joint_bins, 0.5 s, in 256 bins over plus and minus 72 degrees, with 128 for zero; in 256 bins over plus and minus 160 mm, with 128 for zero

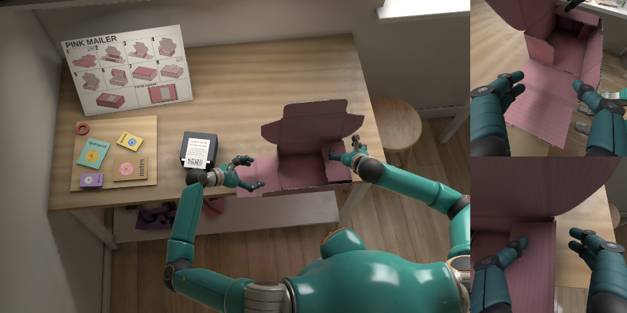R joints 49 37 -48 111 21 -83 151, 534 -102 891, 67 7 -74, 9 -100 -1, 64, tips 0 -41 145, 12 40 146, -12 40 146. L joints 27 49 -17 88 103 -64 29, 490 213 866, 25 -81 -54, -94 -34 7, 76, tips 0 48 146, 12 -46 147, -12 -46 147. Torso joints 487. Base. Camera -128 297 2286, 44 -2 -90, -9 -100 -3

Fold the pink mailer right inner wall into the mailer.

128 128 128 128 128 128 128 122 128 129 129 128 128 128 128 128 128 146 114 125 83 141 97 78 237 128 142 127 128 115 127 128 115 127 128 128 128 128
